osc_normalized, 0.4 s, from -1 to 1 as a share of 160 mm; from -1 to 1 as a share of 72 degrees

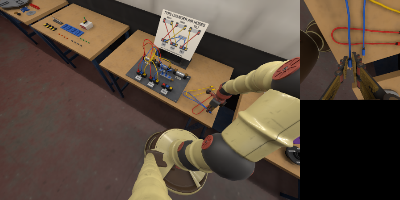R 379 -215 96, -9 -13 -99, 77 -64 1, 12. Base. Camera 35 201 856, 41 8 -91, 18 -98 0

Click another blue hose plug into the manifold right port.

[0.005, -0.002, 0.007, 0.000, 0.000, 0.000, 1.00, 0.000, 0.000, 0.000]
